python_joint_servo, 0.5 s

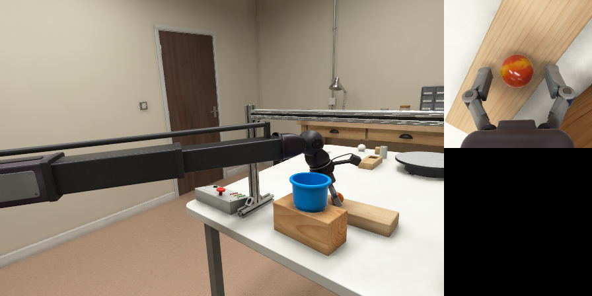R joints 75 269 245 -5 -67 26, 302 -1040 56, 1 -40 -92, -98 16 -8, 58. Torso joints 645. Camera -421 -752 407, 97 6 -23, 4 -100 -8
arm.servo_j([1.317, 0.269, 0.245, -0.096, -1.170, 0.454])
arm.gripper.move(0.058)
torso.move(0.645)

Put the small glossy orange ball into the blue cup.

arm.servo_j([1.316, 0.270, 0.245, -0.097, -1.170, 0.455])
arm.gripper.move(0.028)
torso.move(0.646)
